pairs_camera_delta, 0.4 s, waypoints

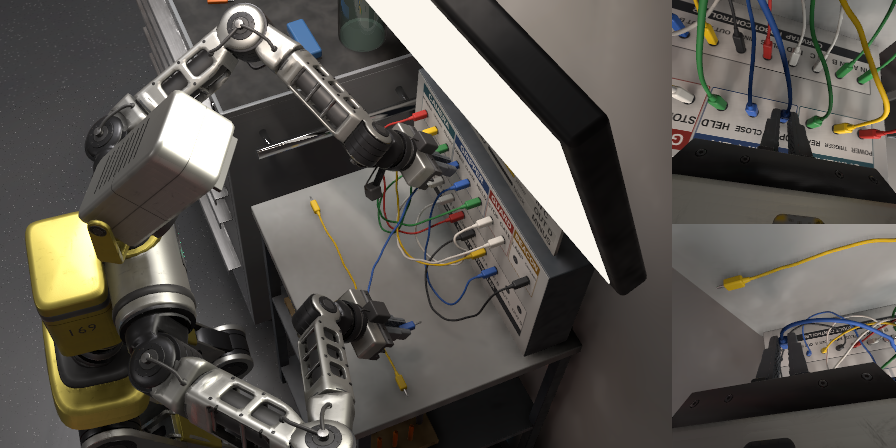R 110 181 1689, 68 15 72, -38 -76 53, 12. L 198 -104 1758, 69 14 71, -39 -76 52, 12. Base. Camera 1603, -1 -56 -83

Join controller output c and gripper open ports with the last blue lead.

R: position x=+119 y=-46 z=+25 rotation rx=+0.4 ry=+0.4 rz=-0.3 grip=-12 | L: position x=+2 y=+0 z=+0 rotation rx=+0.1 ry=+0.3 rz=-0.1 grip=-12 | base forward=+0 left=+0 turn_left=+0.0
